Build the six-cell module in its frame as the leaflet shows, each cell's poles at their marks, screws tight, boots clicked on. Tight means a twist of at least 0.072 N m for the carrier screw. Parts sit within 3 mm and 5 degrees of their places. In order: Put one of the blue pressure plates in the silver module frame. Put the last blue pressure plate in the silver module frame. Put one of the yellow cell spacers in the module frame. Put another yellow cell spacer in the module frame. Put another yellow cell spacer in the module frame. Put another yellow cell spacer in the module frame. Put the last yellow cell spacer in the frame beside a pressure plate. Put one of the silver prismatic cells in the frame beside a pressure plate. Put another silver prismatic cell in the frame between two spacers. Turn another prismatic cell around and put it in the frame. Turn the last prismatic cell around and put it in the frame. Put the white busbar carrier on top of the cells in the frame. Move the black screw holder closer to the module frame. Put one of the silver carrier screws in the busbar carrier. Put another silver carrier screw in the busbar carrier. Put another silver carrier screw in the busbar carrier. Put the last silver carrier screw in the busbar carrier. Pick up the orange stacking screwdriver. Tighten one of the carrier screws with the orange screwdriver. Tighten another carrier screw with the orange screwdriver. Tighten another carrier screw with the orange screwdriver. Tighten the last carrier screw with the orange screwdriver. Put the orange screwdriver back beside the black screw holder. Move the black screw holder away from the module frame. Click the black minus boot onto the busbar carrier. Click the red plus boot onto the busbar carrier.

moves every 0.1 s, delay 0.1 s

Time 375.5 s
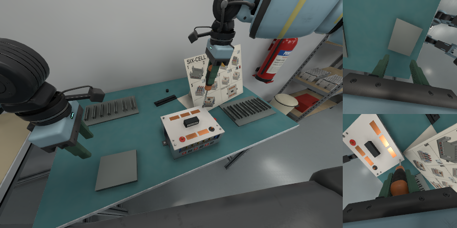C546 R539560351499600500503500600029e596509299 L445573288500600500536500407052e376533257 E491547

R500494500500478500500
R500496499500455500500
R501500498500445500500
R501501499500444500500e502505501
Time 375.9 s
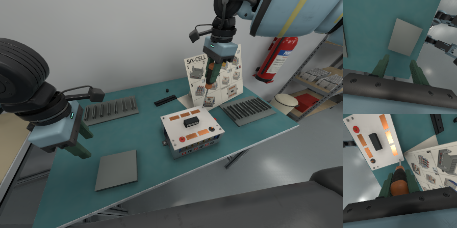C547 R539559351499600500462500593029e597510299 L445572288500600500536500407052e375533257 E491547

R501500499500444500500
R500499499500444500500
R501500500500443500500
R501501500500443500500
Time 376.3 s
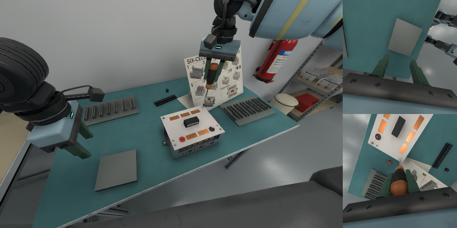C547 R540558350500600499405500532029e597512300 L445572288500600500536500407052e375533257 E491547

R502500500500444500500e501503501
R502500500500443500500
R501499500500443500500
R501500501500444500500
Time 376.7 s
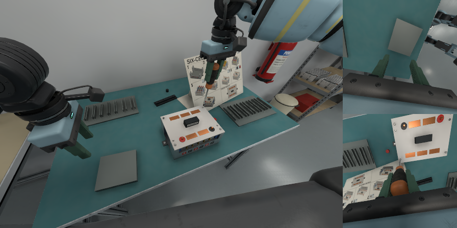C547 R540558351501600500415501448029e598515301 L445572288500600500536500407052e375533257 E491547

R501500501499443500500
R500500501499443500500e500504501
R500501501500443500500
R500500501500443500500
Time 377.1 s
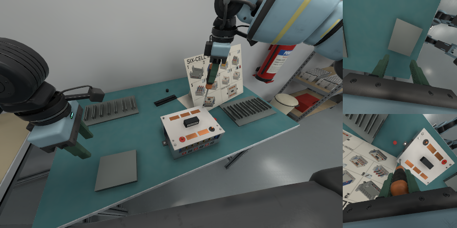C547 R540558351501600501484501401029e598517302 L445572288500600500536500407052e375533257 E491547

R500500501500443500500
R499500502499443500500e500502500
R499500501499443500500
R498499501500443500500
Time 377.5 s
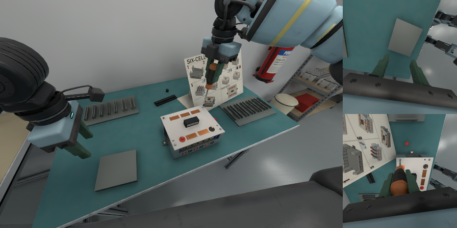C547 R540559352501600501565500424029e598520303 L445572288500600500536500407052e375533257 E491547

R499500501500443500500
R500500500500448500500
R500500500500468500500
R500500500500488500500
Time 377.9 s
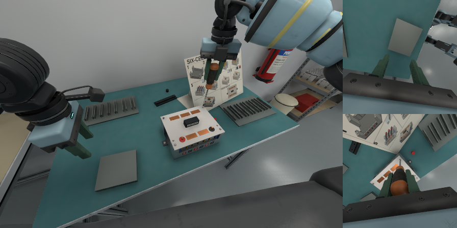C547 R540559352500600502600500493029e598522303 L445573288500600500536500407052e375533257 E491547

R499500500
hold
hold
R500505500
R499509500500504500500
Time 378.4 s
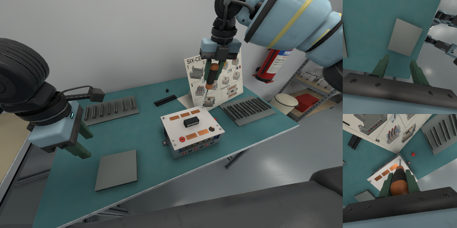C547 R540559352500600502600500497029e598522303 L445572288500600500536500407052e375533257 E491547

R500507500500524500500e500499500
R501505500500546500500e502497498
R501505500500555500500e502497498
R501505500500557500500e503497497
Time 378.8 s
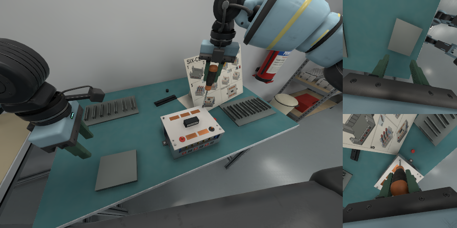C546 R540560352501600502593500462029e598522303 L445573288500600500536500407052e375533257 E491547

R501505499500558500500e502497498
R501505499500558500500e501498499
R500505499500557500500e500496499
R500505500500557500500
